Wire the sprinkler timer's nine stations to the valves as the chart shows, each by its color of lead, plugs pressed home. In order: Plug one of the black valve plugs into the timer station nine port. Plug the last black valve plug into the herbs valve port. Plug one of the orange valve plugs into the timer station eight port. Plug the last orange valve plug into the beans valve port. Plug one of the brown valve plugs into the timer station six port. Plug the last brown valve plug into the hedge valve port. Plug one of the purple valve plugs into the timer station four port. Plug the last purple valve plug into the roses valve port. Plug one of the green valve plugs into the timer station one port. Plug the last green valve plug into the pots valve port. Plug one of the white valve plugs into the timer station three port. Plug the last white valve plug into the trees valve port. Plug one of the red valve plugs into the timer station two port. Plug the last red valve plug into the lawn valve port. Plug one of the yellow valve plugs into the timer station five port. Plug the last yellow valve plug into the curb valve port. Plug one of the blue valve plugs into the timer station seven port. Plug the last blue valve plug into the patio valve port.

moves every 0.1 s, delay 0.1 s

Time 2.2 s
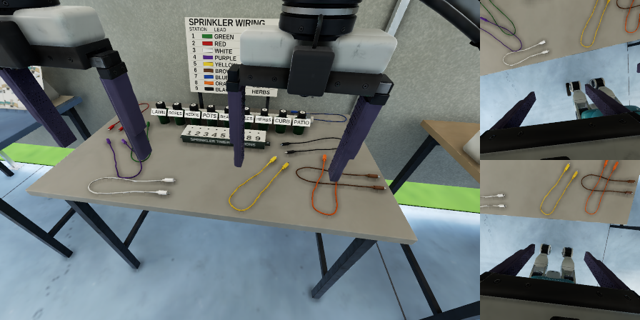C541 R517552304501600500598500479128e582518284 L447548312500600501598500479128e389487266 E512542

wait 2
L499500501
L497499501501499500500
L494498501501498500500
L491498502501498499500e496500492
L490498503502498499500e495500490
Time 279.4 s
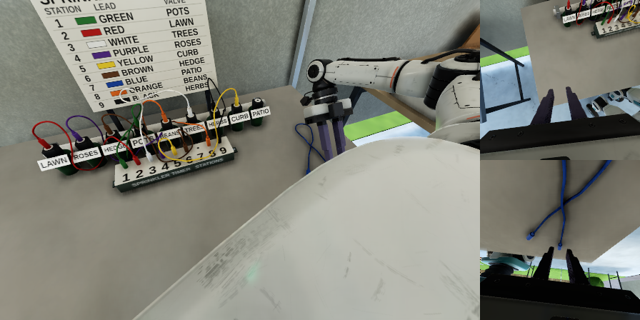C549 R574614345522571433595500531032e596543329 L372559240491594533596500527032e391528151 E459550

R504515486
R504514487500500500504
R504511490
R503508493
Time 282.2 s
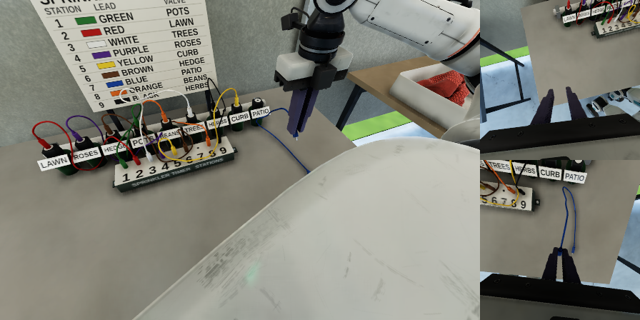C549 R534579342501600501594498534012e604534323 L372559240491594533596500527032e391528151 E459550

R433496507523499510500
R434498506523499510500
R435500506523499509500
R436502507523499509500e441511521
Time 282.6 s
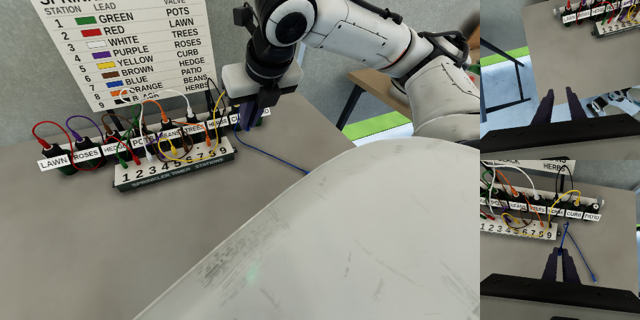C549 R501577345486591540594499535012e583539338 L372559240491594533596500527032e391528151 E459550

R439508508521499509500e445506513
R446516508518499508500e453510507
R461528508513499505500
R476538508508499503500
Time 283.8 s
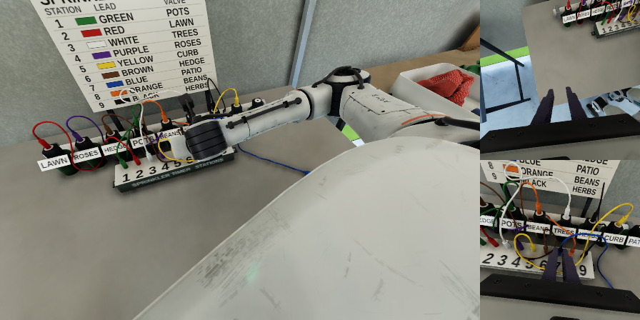C549 R469605357474569568593500536012e555555343 L372559240491594533596500527032e391529151 E459550

R499500503
hold
hold
hold
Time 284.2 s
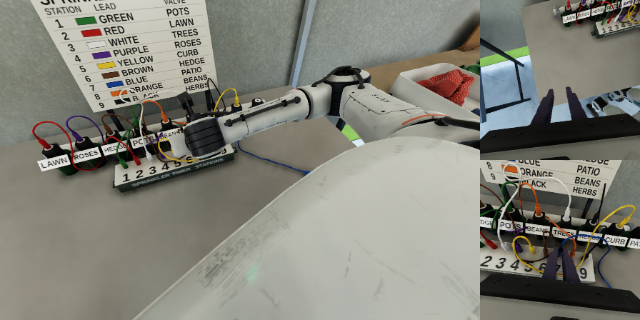C549 R468606359474569568593500536012e555555343 L372559240491594533596500527032e391529151 E459550

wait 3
R499503499
R498506498
R498508499
R500509500
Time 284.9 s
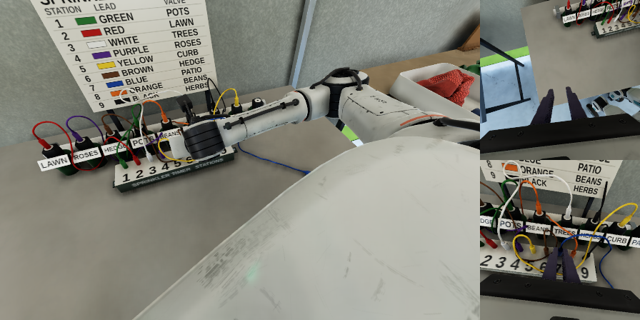C549 R467607359474569568593500536012e554556343 L372559240491594533596500527032e391529151 E459550

R500510500
R499512500
hold
R500509499
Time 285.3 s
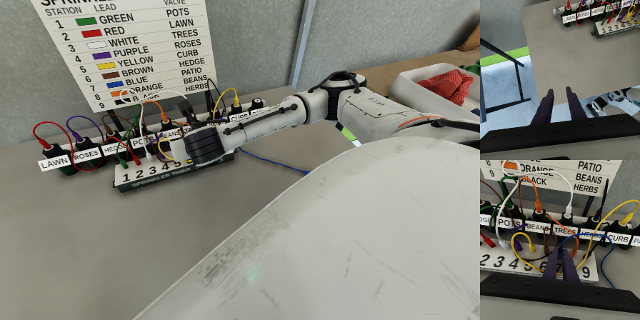C549 R467609359474568569594500535012e554557342 L372559240491594533596500527032e391529152 E459550

R500504499
R500502499
R500499499
R500497499
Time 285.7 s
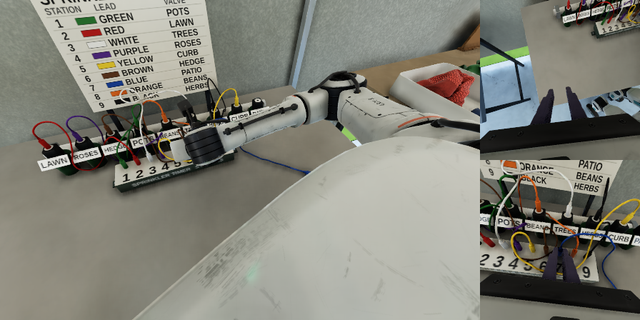C549 R467609359475568568594500535012e554557342 L372559240491594533596500527032e391529151 E459550

hold
R500496499
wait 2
R500496499501500500515
R500496499501500500511
hold
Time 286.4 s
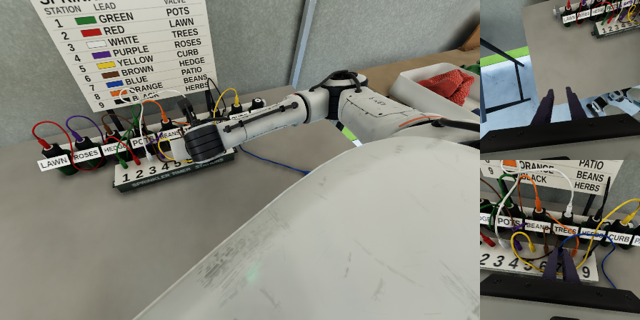C549 R468609358475569568593499536012e554557342 L372559240491594533596500527032e391528151 E459550

hold
R500499499
R501496497
R503489492499499500500e501492502
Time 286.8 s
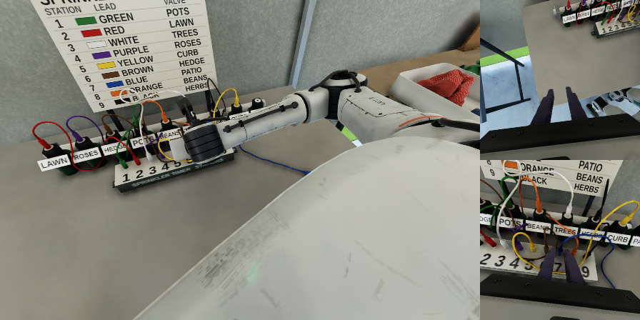C549 R467608358475569568593499536023e554557342 L372559240491594533596500527032e391529151 E459550

R505481488497498499500
R507472483492496496500
R509462479487494493500
R515458479483491491504
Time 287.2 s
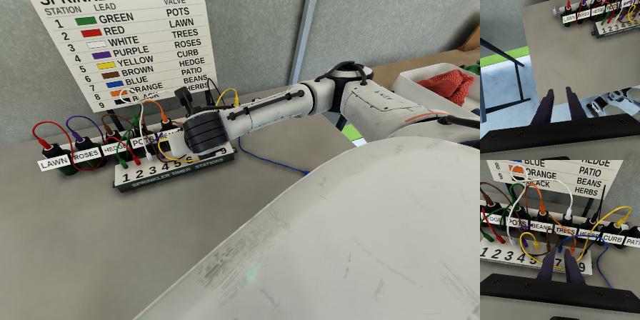C549 R469600353474573563592499539023e555552343 L372559240491594533596500527032e391529151 E459550

R524461481479488488500
R536469486476487486509
R548480492476486484500
R557490496476486483500
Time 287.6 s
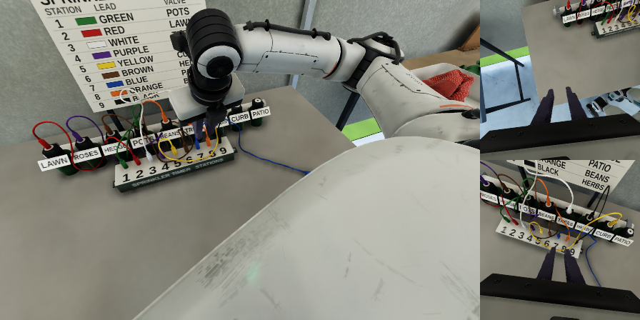C549 R478585345478590539585498552023e563541344 L372559240491594533596500527032e391529151 E459550

R563497498477486482500
R566500500479486480500e525489493
R567502501480486479500e520484493 Le500501500
R561504501482488480500e513483495 Le500501499
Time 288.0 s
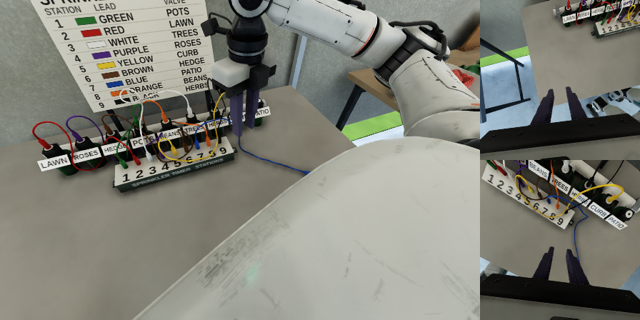C549 R507581344503600499570499572032e577537341 L372559240491594533596500527032e391529151 E459550

R550508500485489481500e506480497 Le500500501
R542510501488490482500e501477498
R539519502488490481500e494482501
R538532502488488479500e483493506
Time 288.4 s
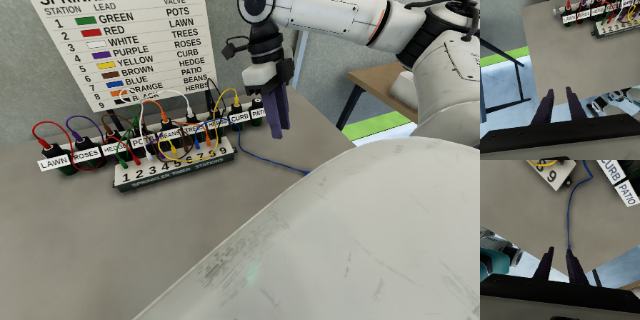C549 R529584344532593479556499583032e580528339 L372559240491594533596500527032e391529151 E459550

R533542500489489479500e476501509
R526546499492491483500
R519543497495494489500
R514536496498497495500
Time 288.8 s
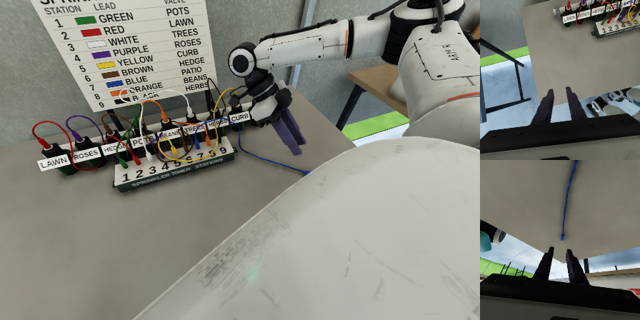C549 R544601344561575472542500591032e572528342 L372559240491594533596500527032e391529151 E459550

R509526497500498499500
R505516499
R502508499
hold
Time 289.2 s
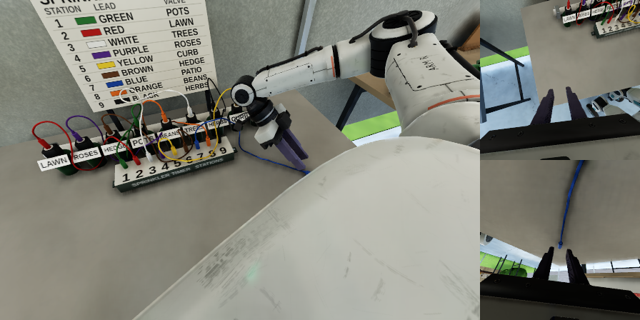C549 R548613343565571473539500592032e570533343 L372559240491594533596500527032e391529151 E459550

R500501500500500500500
hold
R500500500500500500497
R502504498
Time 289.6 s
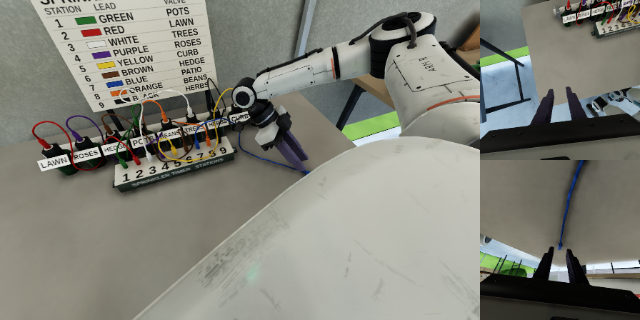C549 R548614343565571473539500592032e570533343 L372559240491594533596500527032e391529152 E459550

R507509496500500500494
R511513495
R512514495500501500500
R510512496
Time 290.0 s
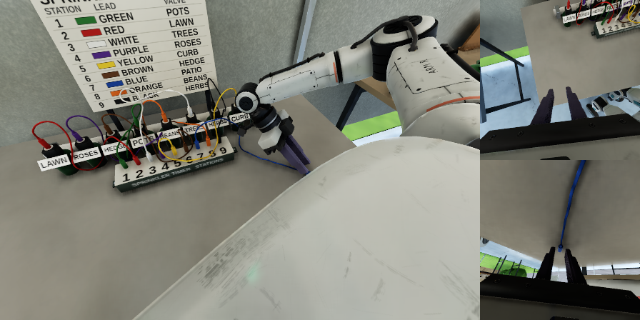C549 R551616342565571473539500592026e572535342 L372559240491594533596500527032e391529152 E459550

R507508497
R504504498
R502502499
hold
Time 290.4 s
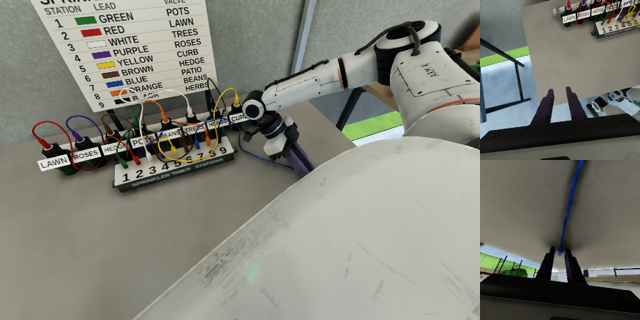C549 R555621340565571472539500592026e574536342 L372559240491594533596500527032e391529151 E459550

R500501500500500500474
hold
hold
hold
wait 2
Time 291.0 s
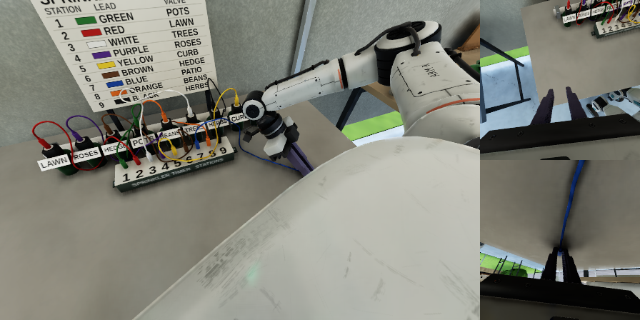C549 R555621340565571472539500592012e574536342 L372559240491594533596500527032e391529152 E459550

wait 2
R501496501
R500490501501500501500
R497479505503501506500e517487493
R495468509505503511500
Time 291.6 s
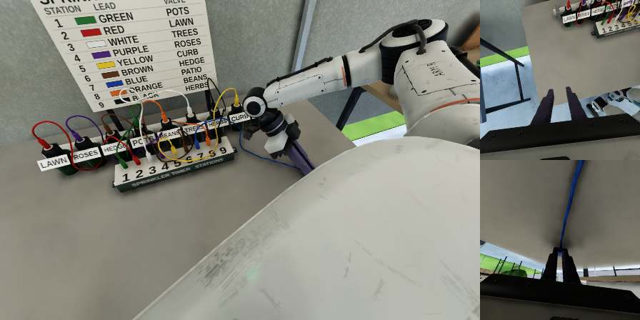C549 R554618340563573473539499592012e575535341 L372559240491594533596500527032e391529151 E459550

R493458512507505517500
R492452514510507521500
R492448514513508523500
R493447513514508524500
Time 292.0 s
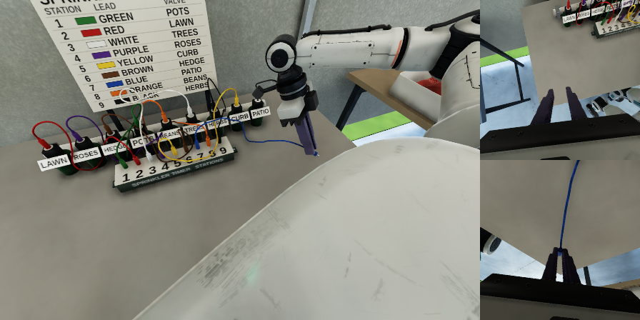C549 R552602345542588479546499589012e592531332 L372559240491594533596500527032e391529151 E459550

R491452517515508525500
R488460523515508524500
R482471532516508523500
R476480540517508523500
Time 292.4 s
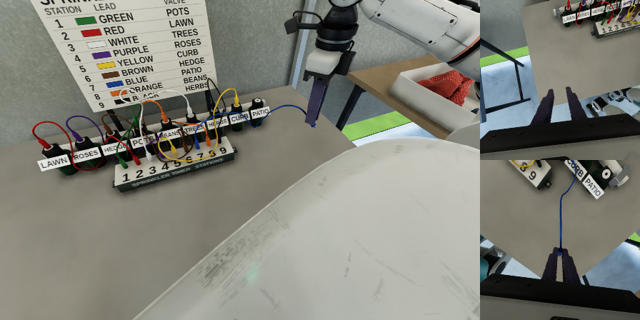C549 R546579355500600501558499581012e607536320 L372559240491594533596500527032e391529152 E459550

R473484547519507523500e508513488
R472486551520507523500
R472490552520508523500
R474496551520508522500
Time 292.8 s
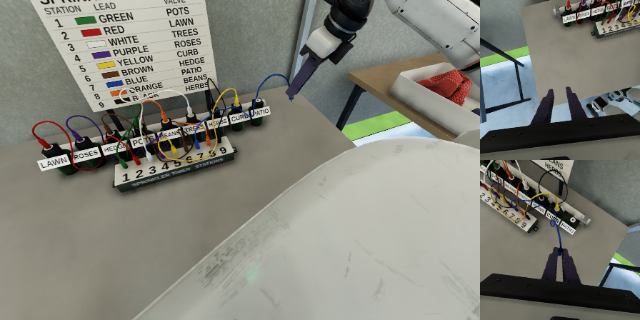C549 R536573372472592526566499575012e611540315 L372559240491594533596500527032e391529151 E459550

R476506546518507518500
R479517538514505513500
R484529527509503508500e500504499
R488537518504501504500
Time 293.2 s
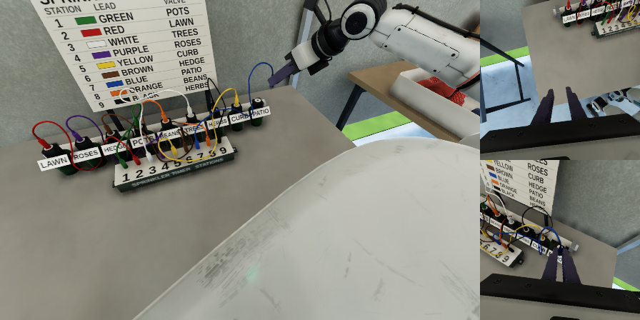C549 R525577394453572552574499568012e613542312 L372559240491594533596500527032e391529152 E459550

R490533513
R490525510
R489514510
R490505510
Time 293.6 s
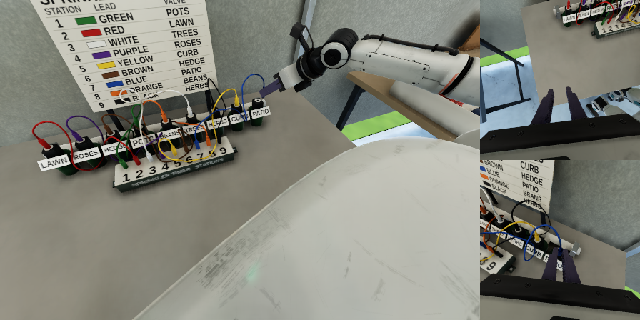C549 R521588399452569554574500567012e611541315 L372559240491594533596500527032e391529151 E459550

R493502508
R495500505
R497500502501500500500
hold
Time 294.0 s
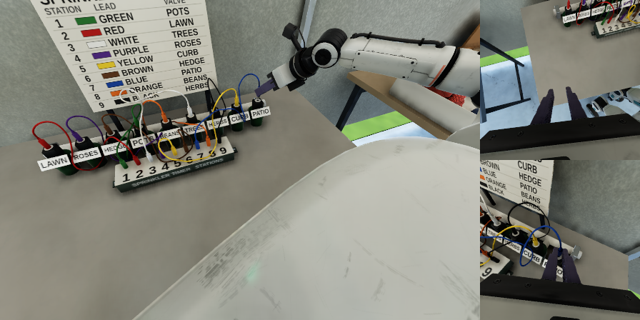C549 R517590403452569554574499567012e608538319 L372559240491594533596500527032e391529151 E459550

R500500500
hold
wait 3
R500503499
R500506499
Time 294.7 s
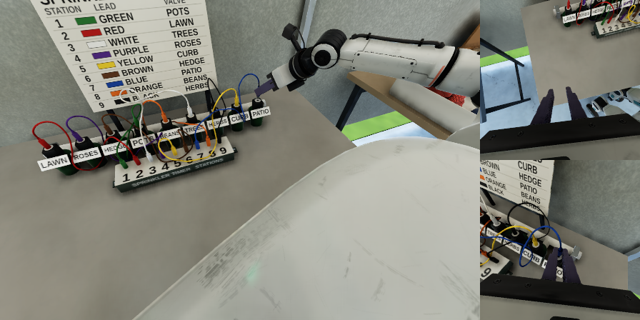C549 R517590403452569554574499567012e608538319 L372559240491594533596500527032e391529151 E459550

R500508499
R500509499
R500509500
R499510499
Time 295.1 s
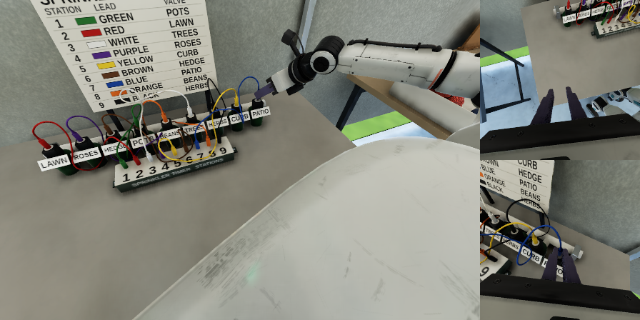C549 R517593403452568555574499567012e608538319 L372559240491594533596500527032e391529152 E459550

R499512499
R499513499
hold
hold
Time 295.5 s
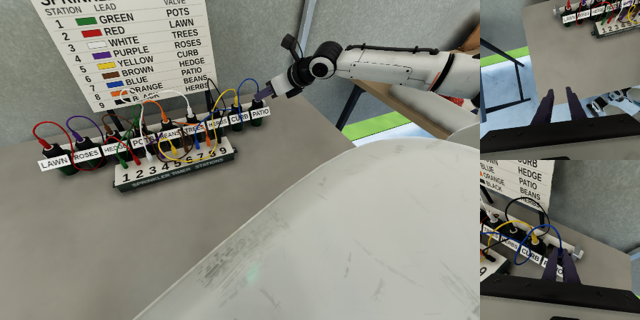C549 R517594403451567555574498567012e607538320 L372559240491594533596500527032e391529152 E459550

R499506499
R499503499
R499500499
R499498499
R499497499499500500500
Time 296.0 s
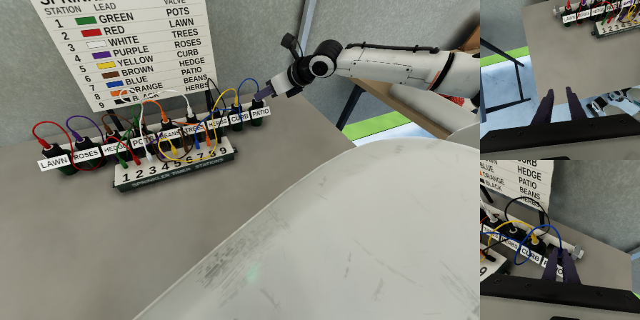C549 R517594403452569555574499567012e607538319 L372559240491594533596500527032e391529151 E459550

hold
hold
R499497499500500500514
R499497499500500500511
hold
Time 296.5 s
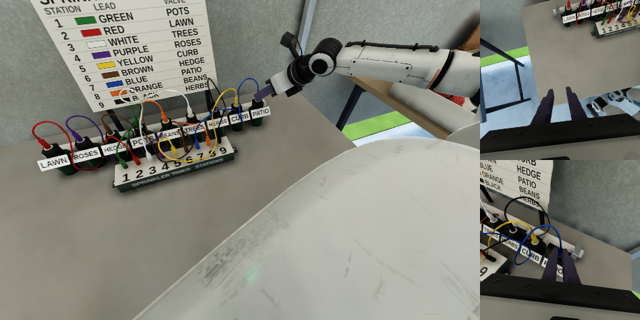C549 R517594403452569554574499567012e607538320 L372559240491594533596500527032e391529151 E459550

hold
hold
hold
R501499499
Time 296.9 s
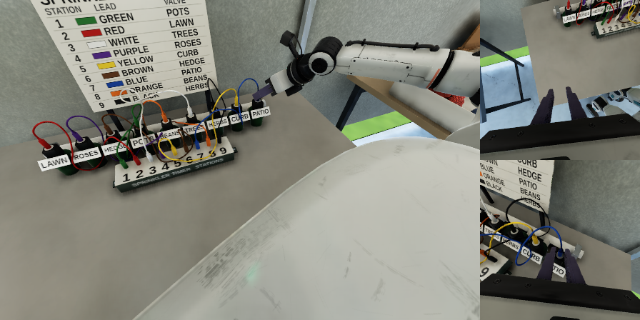C549 R517593403452569554574499567023e607538320 L372559240491594533596500527032e391529152 E459550

R503496497
R506490494500499500500
R510482490499498499500
R513474484497496497505
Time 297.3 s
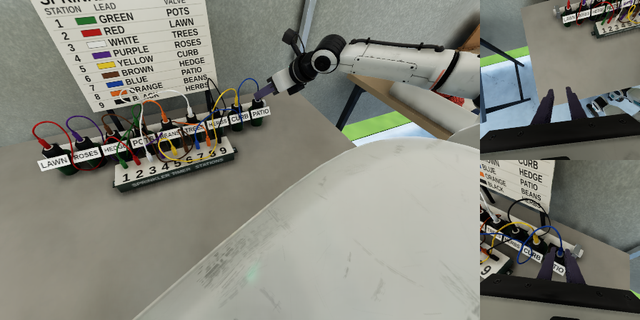C549 R518591401452569554574499567023e609539318 L372559240491594533596500527032e391529151 E459550

R514467477495493495500
R510465470492490492507
R502463464491487490500
R491466458490486488500
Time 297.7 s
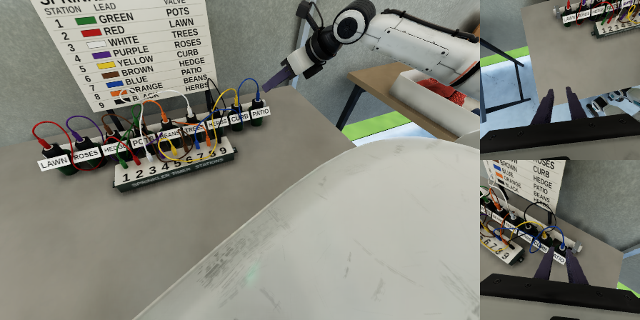C549 R523578391452576544567499574030e611541314 L372559240491594533596500527032e391529151 E459550

R479471453490485487500
R473475452491486487500
R474479455493487488500
R479484464495490490505
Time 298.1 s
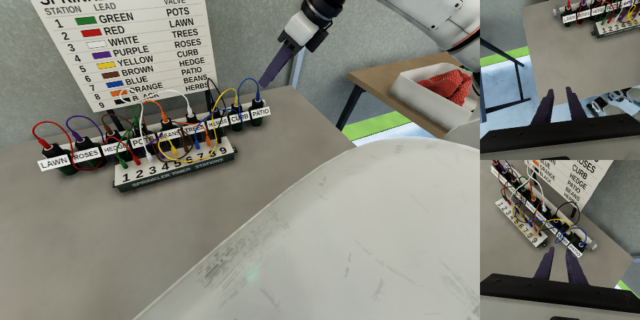C549 R518565374459587526551499586030e604533323 L372559240491594533596500527032e391529151 E459550

R486489476496493493500
R492494487497496496500
R497498495
R499500499500500500497
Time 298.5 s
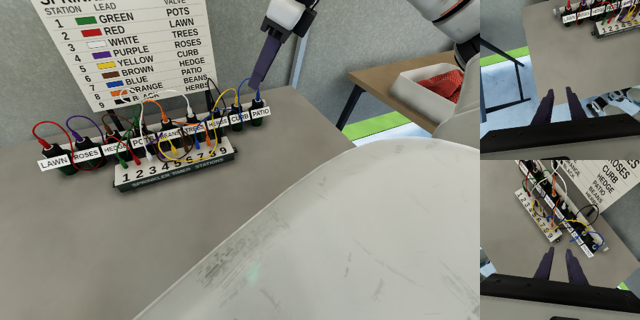C549 R510559360469594514539499592035e596526329 L372559240491594533596500527032e391529151 E459550

R500500500
hold
hold
hold
